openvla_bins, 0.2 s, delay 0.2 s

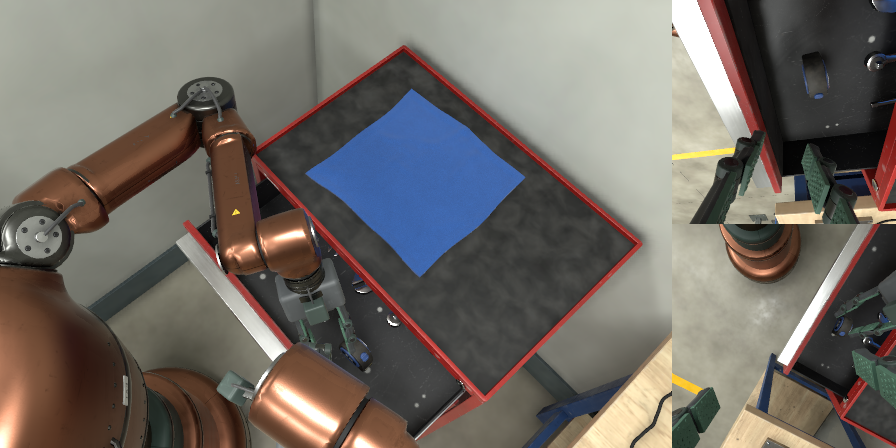R -25 257 691, 0 43 90, 7 -90 43, 138. L -6 214 971, 23 73 65, 95 -32 3, 46. Camera 1177, 0 -43 -90

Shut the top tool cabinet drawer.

128 128 128 128 128 128 255 113 136 123 145 146 164 84
